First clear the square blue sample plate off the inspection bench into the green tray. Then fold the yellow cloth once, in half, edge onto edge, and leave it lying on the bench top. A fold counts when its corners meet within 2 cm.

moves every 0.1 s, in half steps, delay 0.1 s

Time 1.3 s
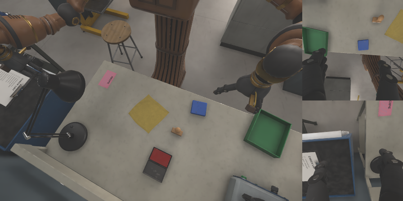C569 R344648348500600500591500458126t500425645i523574647m500574647r477574647e393619411 L576637304500600500409500542126t500576645i523426647m500426647r477426647e634601363

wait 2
L497502501501500503500
L492504502501500506500
L485508504503502507500
L479512505503502509500
L475514505503500514500
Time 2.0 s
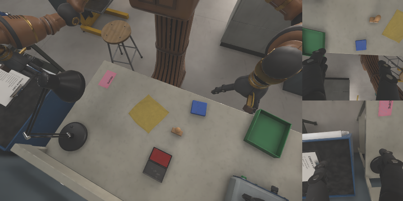C569 R344649347500600500591500458126t500425645i523574647m500574647r477574647e393619411 L572639305495600502410494543126t500576645i523426647m500426647r477426647e633603363

L469518506503500517500
L464518510504500519500
L459520511506500523500
L453520512507500526500
L449520511507498529500
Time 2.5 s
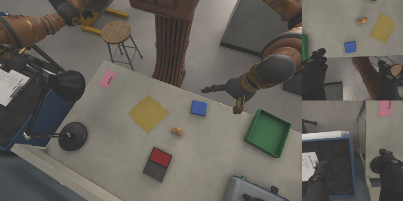C569 R344649348500600500591500458126t500425645i523574647m500574647r477574647e393619411 L563644307477597506412477542126t500576645i523426647m500426647r477426647e633605365

L445518514509496530500
L442516514509496533500
L441514513510492536500
L439510512510490538500
L440506510511486541500
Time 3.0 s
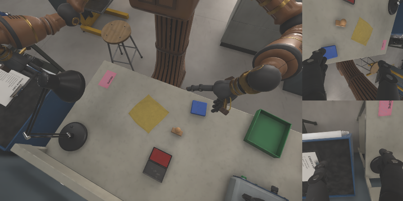C569 R344649347500600500591500458126t500425645i523574647m500574647r477574647e393619411 L546648311448585512422447534126t500576645i523426647m500426647r477426647e632611368

L442502507511482541500
L443498502514480541500
L448496499515478542500
L455496491515472542500
L462496484518468541500
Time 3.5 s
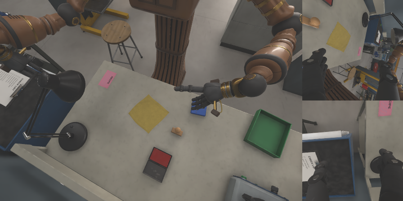C569 R344649347500600500591500458126t500425645i523574647m500574647r477574647e393619411 L528647311415553506448415510126t500576645i523426647m500426647r477426647e630620375

L471496478520464542500
L483500472521460541500
L495506465523456537500
L504512459525454534500
L513516456528450533500
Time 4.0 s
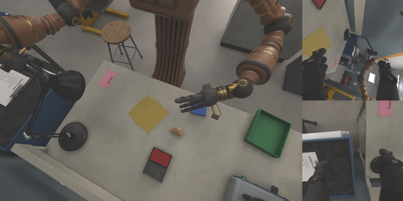C569 R344649347500600500591500458126t500425645i523574647m500574647r477574647e393619411 L524647302404523481481404479126t500576645i523426647m500426647r477426647e629626382

L521520454531448533500
L529526454534446532500
L532528456535446533500
L535530463537446535500
L537536470540446534500
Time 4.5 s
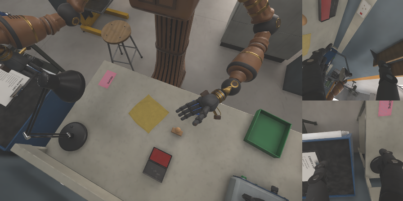C569 R344649347500600500591500458126t500425645i523574647m500574647r477574647e393619411 L533655288423506436535420451126t500576645i523426647m500426647r477426647e624637395

L541544475541446535500
L544550484541446535500
L548558494543448534500
L550562500544448535500
L551562503545448537500
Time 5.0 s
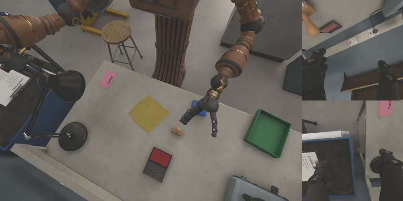C569 R344649347500600500591500458126t500425645i523574647m500574647r477574647e393619411 L545668283456517412577456453126t500576645i523426647m500426647r477426647e618644405

L547558505544450539500
L543552505542450541500
L539544502542452541500
L534538504541454540500
L529536507538454540500
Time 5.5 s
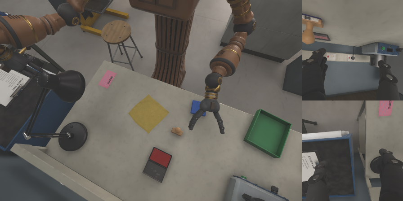C569 R344649348500600500591500458126t500425645i523574647m500574647r477574647e393619411 L558684284487544411599506489126t500576645i523426647m500426647r477426647e612649408

L524532511538454540500
L516530516539456536500
L510526521536458532500
L505524528535460531500
L502522533536462529500
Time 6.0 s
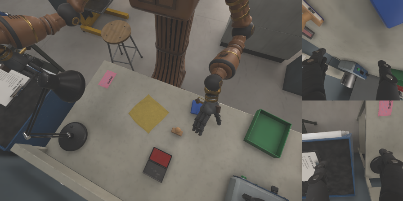C569 R344649347500600500591500458126t500425645i523574647m500574647r477574647e393619411 L563693289502571430586535538126t500576645i523426647m500426647r477426647e609650403

L498518535535464523500
L497512537534466521500
L494508537533468520500
L491506538530470516500
L491504538530474513500
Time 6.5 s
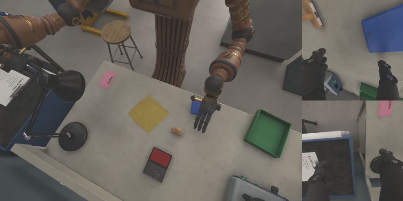C569 R344649347500600500591500458126t500425645i523574647m500574647r477574647e393619411 L562698300503590457559533574126t500576645i523426647m500426647r477426647e608650397

L491498538528476512500
L493496536526478508500
L492494533524480507500
L493494532523482506500
L494492530519486503500
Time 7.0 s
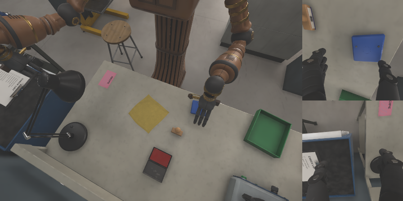C569 R344649347500600500591500458126t500425645i523574647m500574647r477574647e393619411 L560698310501598481538517591126t500576645i523426647m500426647r477426647e606650393

L495492525517488504500
L494492523515488503500
L497492519513490502500
L499494516512494501500
L498494513510496499500
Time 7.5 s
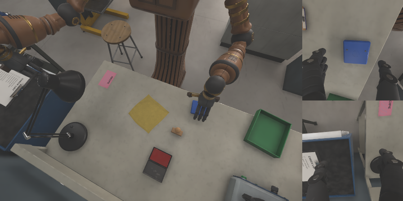C569 R344649347500600500591500458126t500425645i523574647m500574647r477574647e393619411 L558696318500600497527503596126t500576645i523426647m500426647r477426647e606650390

L499496509507496500500
L498498506
hold
hold
L500514500500498500500t500498500i500502500m500502500r500502500
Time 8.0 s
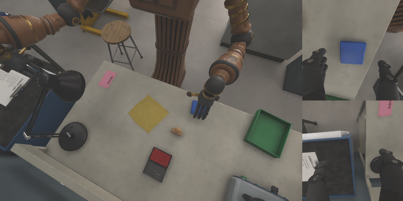C569 R344649347500600500591500458126t500425645i523574647m500574647r477574647e393619411 L558695319500600500525500597126t500576645i523426647m500426647r477426647e605650390

L500530500t500490500i500510500m500510500r500510500
L501540498t500488500i500512500m500512500r500512500
L501542498t500492502i500503501m500503501r500503501
L500534500t500501500i500501500m500501500r500501500
L502522501t500500499i500502499m500502499r500502499
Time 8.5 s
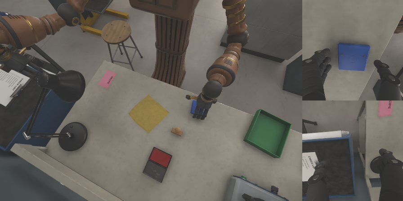C569 R344649347500600500591500458126t500425645i523574647m500574647r477574647e393619411 L558704319500600500524500597113t500565646i523435647m500435647r477435647e602652392

L502512501i500503499m500503499r500503499
Lt500497499i500502499m500502499r500502499
Lt500490502i500505501m500505501r500505501
L500498500t500477502i500512502m500512502r500512502
Lt500500499i500499500m500499500r500499500
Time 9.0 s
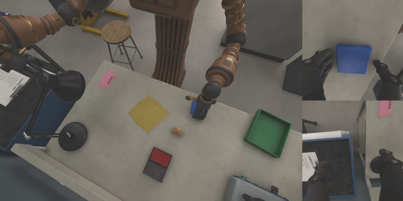C569 R344649347500600500591500458126t500425645i523574647m500574647r477574647e393619411 L558707319500600500524500597097t500557647i523443647m500443647r477443647e601653393

Lt500506498i500496499m500496499r500496499
L500500500
L500502500
L499506502
L499506502
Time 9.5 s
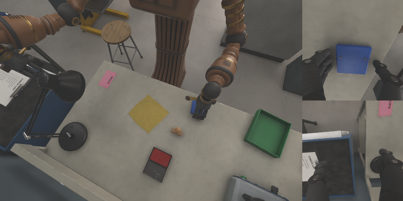C569 R344649347500600500591500458126t500425645i523574647m500574647r477574647e393619411 L558707319500600500524500597106t500562645i523439647m500439647r477439647e600653393

L502506501
L502504501
L500504500t500489500i500509500m500509500r500509500
L500504500502500501500t500486500i500513500m500513500r500512500
L502506501i500513500m500513500r500513500
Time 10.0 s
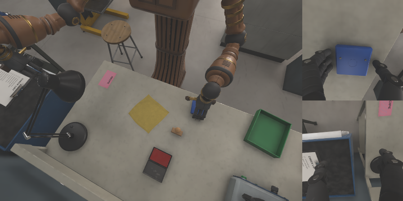C569 R344648348500600500591500458126t500425645i523574647m500574647r477574647e393619411 L558708319500600499524501597099t500559645i523442646m500442646r477442646e600653394

Li500513500m500513500r500513500
Li500506500m500511500r500512500
L502506501t500501501i500501501m500506501r500506501
Li500502501m500502501r500501501
Lt500493501i500505501m500504501r500504501
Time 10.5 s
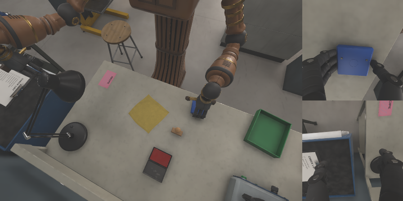C569 R343649348500600500591500458126t500425645i523574647m500574647r477574647e393619411 L558708318500600499524501597084t500555645i523453646m500453646r477453646e600653393

Lt500484500i500508500m500507500r500507500
R500498500 Lt500483500i500509500m500508500r500508500
Lt500482499i500512499m500512499r500512499
Li500513499m500513499
Lt500482499
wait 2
L504492501501500498500
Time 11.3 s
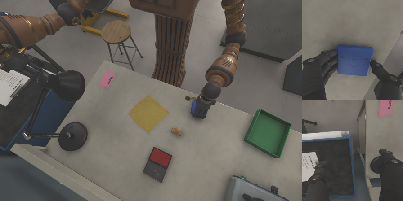C569 R343648348500600500591500458126t500425645i523574647m500574647r477574647e393619411 L558708318499600499524501597081t500553645i523454646m500454646r477454646e600653394

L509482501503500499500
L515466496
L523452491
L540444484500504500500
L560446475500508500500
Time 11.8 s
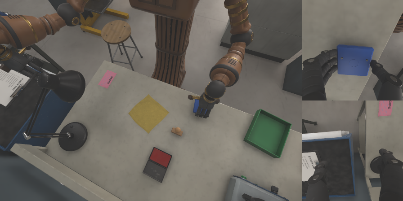C569 R343648348500600500591500458126t500425645i523574647m500574647r477574647e393619411 L561701317500600500524500597081t500553645i523455646m500455646r477454646e607649390

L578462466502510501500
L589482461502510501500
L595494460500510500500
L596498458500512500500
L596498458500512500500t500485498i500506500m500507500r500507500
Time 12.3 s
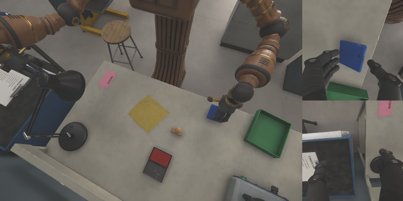C569 R344648348500600500591500458126t500425645i523574647m500574647r477574647e393619411 L586693307500600500534500594058t500539645i523464646m500464646r477463646e631623380

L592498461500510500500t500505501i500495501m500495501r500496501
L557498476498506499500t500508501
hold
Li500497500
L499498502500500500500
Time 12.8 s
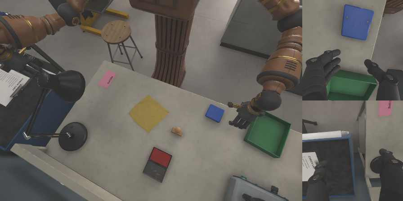C569 R344648347500600500591500458126t500425645i523574647m500574647r477574647e393619411 L601692300500600500540500592063t500541645i523461647m500461647r477460647e635615377

L492500504t500509500i500491500m500491500r500491500
L482504509500502500500t500517500i500483500m500482500r500483500
L470508516500506500500t500520500i500480500m500480500r500480500
L459510521500508500500
L449510526500508500500
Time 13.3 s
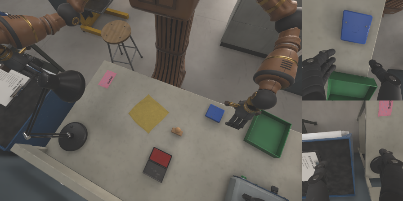C569 R344648348500600500591500458126t500425645i523574647m500574647r477574647e393619411 L596694303500600500543500590098t500558646i523442647m500442647r477442647e633620379

L445512528500510500500
L449512526500510500500
L456510523500508500500
L466506518
L475506512500502500500
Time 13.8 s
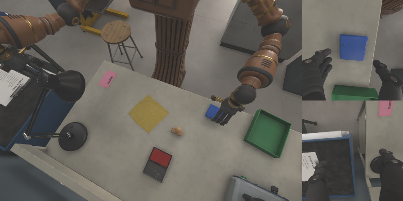C569 R343648348500600500591500458126t500425645i523574647m500574647r477574647e393619411 L582697310500600500550500587106t500563645i523439647m500439647r477438647e626631383

L486504507500502500500
L495500504
hold
hold
L502514501
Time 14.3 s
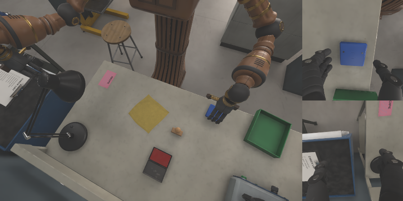C569 R343648348500600500591500458126t500425645i523574647m500574647r477574647e393619411 L580697311500600500551500586107t500563645i523439647m500439647r477438647e625633384

L502530501497500501500
L501538498
L501538498
L500530500
L500520500
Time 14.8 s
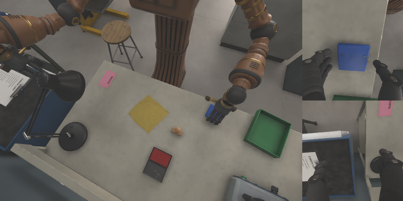C569 R344648348500600500591500458126t500425645i523574647m500574647r477574647e393619411 L580706311500600499551501586107t500563645i523439647m500439647r477438647e620638387

L500510500
hold
L500500500
hold
L500500500500498500500
L500502500
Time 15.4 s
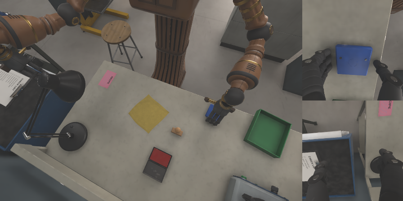C569 R344648348500600500591500458126t500425645i523574647m500574647r477574647e393619411 L580708311500600499551501586107t500563645i523439647m500439647r477438647e619639387

L500504500
L500508500
Lt500495500i500503500m500503500r500503500
Lt500487500i500511500m500511500r500511500
Lr500511500
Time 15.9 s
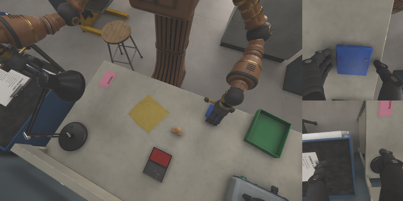C569 R343648348500600500591500458126t500425645i523574647m500574647r477574647e393619411 L580708310500600499550501586107t500564645i523439647m500439647r477439647e619639387

L502506501i500512500m500512500r500512500
Lt500491500i500512500m500512500r500512500
Lt500492500i500512500m500512500r500511500
L502508501t500492500i500505500m500505500r500505500
Lt500501500i500501500m500501500r500501500
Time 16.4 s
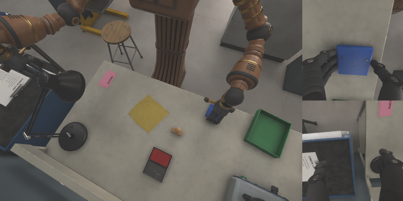C569 R343649348500600500591500458126t500425645i523574647m500574647r477574647e393619411 L580708310500600499550501586083t500555644i523454646m500454646r477454646e619639387

L503508502500500500500t500495501i500503500m500503500r500503500
Lt500488501i500507500m500507500r500507500
L502506501t500482501i500509500m500509500r500509500
hold
Lt500480500i500512500m500512500r500512500
hold
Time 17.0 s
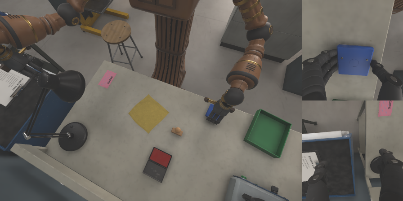C569 R343648348500600500591500458126t500425645i523574647m500574647r477574647e393619411 L580708310499600498550502586081t500554645i523455647m500455647r477456647e619639387

Lt500480499r500512499
L500500500
L503496499
L504492501
L504480501
L504470501
L503472499
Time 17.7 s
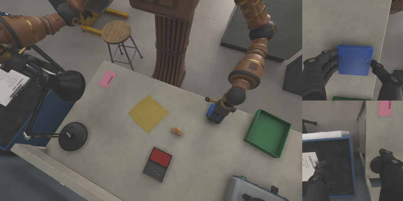C569 R344648348500600500591500458126t500425645i523574647m500574647r477574647e393619411 L581704310500600498550502587080t500554645i523455647m500456647r477456647e622636386

L503480499
hold
hold
hold
hold
L509492497
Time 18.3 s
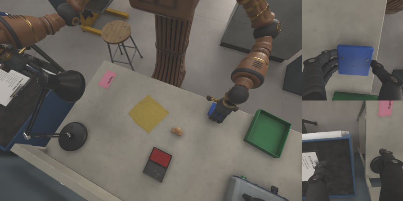C569 R344648348500600500591500458126t500425645i523574647m500574647r477574647e393619411 L581702310500600499550501586080t500554645i523455647m500456647r477456647e623634385

L518484491
L531478487
L541474482500502500500
L556472475
L569474469500502500500
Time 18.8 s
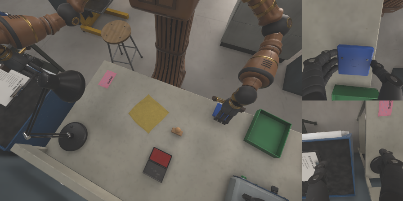C569 R344648348500600500591500458126t500425645i523574647m500574647r477574647e393619411 L589696306500600499551502586080t500554645i523455647m500456647r477456647e631623381

L580480464
L585488461500502500500
L587494460
L587498460500502500500
L587500460500504500500
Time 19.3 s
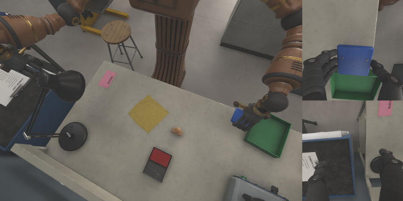C569 R344648348500600500591500458126t500425645i523574647m500574647r477574647e393619411 L612693296499600499552501585080t500554645i523456647m500456647r477456647e636611375

L586500462
L582502464498502499500
L577504465
L565506469
L550508476500502500500
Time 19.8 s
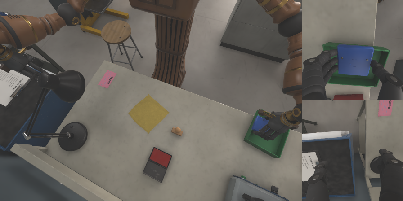C569 R344648348500600500591500458126t500425645i523574647m500574647r477574647e393619411 L633693286499600499554502584080t500554645i523456647m500456647r477456647e632614370

L537508484
L526508491
L513504495
hold
hold
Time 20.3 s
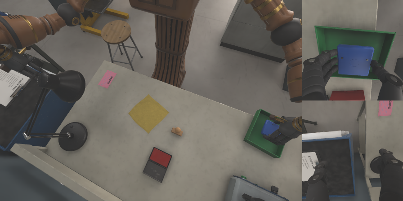C569 R344648348500600500591500458126t500425645i523574647m500574647r477574647e393619411 L642695282498600499555502584080t500554645i523456647m500456647r477456647e626617364

hold
L500514500
L500528500
L499538502
L500542500
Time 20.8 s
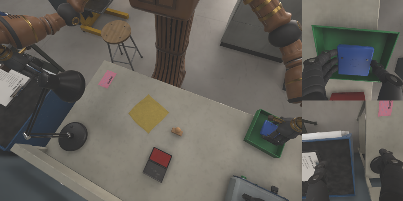C569 R344648348500600500591500458126t500425645i523574647m500574647r477574647e393619411 L642698282499600499555502584080t500554645i523456647m500456647r477456647e624619364

L500534500
L499522502
L499510502
L500502500t500485500i500509499m500509499r500508499
Lt500495500i500503500m500503500r500503500
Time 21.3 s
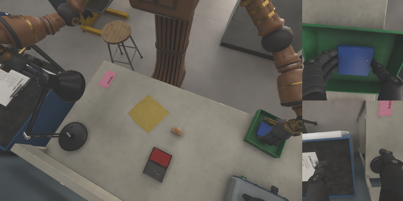C569 R344648348500600500591500458126t500425645i523574647m500574647r477574647e393619411 L642706282499600499555502584080t500554645i523456647m500456647r477456647e619623361

Lt500501500i500499500m500499500r500499500
Lt500502500i500498500m500498500r500498500
Lt500503500i500496500m500496500r500497500
Lt500504500i500496500m500496500r500496500
Lt500507500i500489500m500489500r500489500
Lt500503500
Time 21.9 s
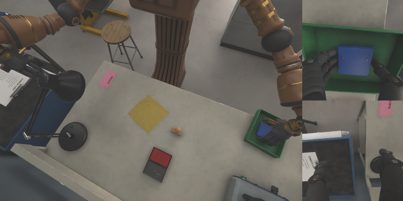C569 R344648348500600500591500458126t500425645i523574647m500574647r477574647e393619411 L642706282499600499555502584093t500560644i523449647m500449647r477450647e619623361

Lt500501500
Lt500498501
Lt500499500
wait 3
R509504501497502498500t500508500i500492500m500492500r500492500 L500488500
R518510502493504496500t500512500i500488500m500488500r500488500 L500472500
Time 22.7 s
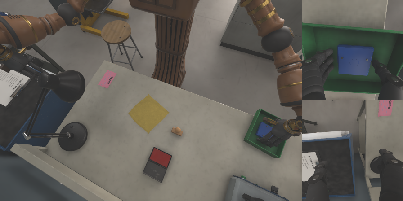C569 R344648348500600500591500458126t500425645i523574647m500574647r477574647e393619411 L642706282499600499555502584099t500559645i523443647m500443647r477443647e619623361

R525518505492508494500t500511500i500489500m500489500r500489500 L501456503
R536524507488510492500t500509499i500490499m500490499r500490499 L498440503
R550530512486514488500t500507499i500489499m500489499r500489499 L484426506
R559534516485516487500t500506500i500489500m500489500r500489500 L464424510501502503500t500495500i500504500m500504500r500504500
R569536523485518487500t500506500i500488500m500488500r500488500 L434444519501502506500t500487500i500512500m500512500r500512500
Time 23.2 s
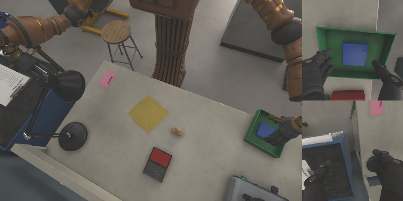C569 R353654349506599491587490451099t500439645i523556647m500556647r477556647e394628420 L641693282499600499555502584099t500559645i523443647m500443647r477443647e628616366

R577536525486520486500t500507500i500488500m500488500r500488500 L408470525504502508500r500512500
R579536526488520485500t500509500i500488500m500488500r500488500 L399488528504504508500i500512500m500512500r500512500
R580536528490520486500t500510499i500488500m500488500r500488500 L397494527503504509500t500495500i500512500m500512500r500512500
R579534529490520486500t500510499i500495500m500495500r500495500 L397498527503502509500t500496500i500512500m500512500r500512500
R579532529493520486500t500510500i500495500m500495500r500495500 L397498527504502508500t500494500i500505500m500505500r500505500
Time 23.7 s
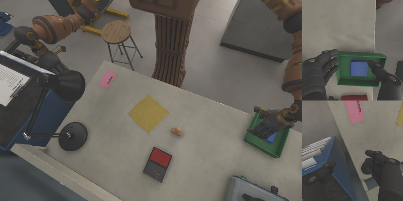C569 R376665356515596475572472437068t500450645i523537647m500537647r477537647e401644445 L614684289493600501558503582069t500547645i523460647m500460647r477461647e634611372

R581530530493518486500t500510500 L397498527503504507500t500492500i500505500m500505500r500505500
R581530530491518484500t500511500 L397498527502504508500t500490500
R581528530492518483500t500508499i500495499m500495499r500495499 L397496527503504509500t500497500i500504500m500504500r500503500
R582528529492518483500t500502500i500499500m500499500r500499500 L398496526503504509500t500498500i500501500m500501500r500501500
R583526527492516483500t500506500i500497500m500497500r500497500 L398498526503502507500t500497500i500502500m500502500r500502500
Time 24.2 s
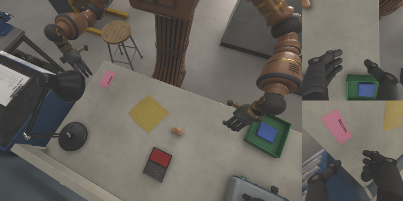C569 R399673364523591465555458428051t500463645i523532646m500532646r477532646e410652464 L585684297486599504560505580054t500539645i523467647m500467647r477467647e626624373

R582524529492516483500t500502500i500501500m500501500r500501500 L397498527503502507500t500490499i500505499m500505499r500505499
R582524529491516482500i500501500m500501500r500501500 L396498526502504508500t500498500i500501500m500501500r500501500
R585524528490518479500 L397498524503504507500t500499500i500499500m500498500r500498500
R584522530490518476500 L398500523504504508500m500497500
R584522530490516476500 L397504520503504509500i500498500
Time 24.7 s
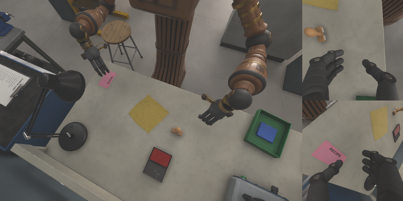C569 R423680372531582453533444424049t500466645i523532646m500532646r477532646e425656482 L555683304480598507562507578049t500534645i523468647m500468647r477468646e606643374

R582522529490516476500 L395508516503504509500
R580520528490518476500 L396510512504504508500
R576522530490518476500 L397512510503504507500
R575524531488518478500 L397516506502504508500
R572526532490520479500 L395518502502504511500
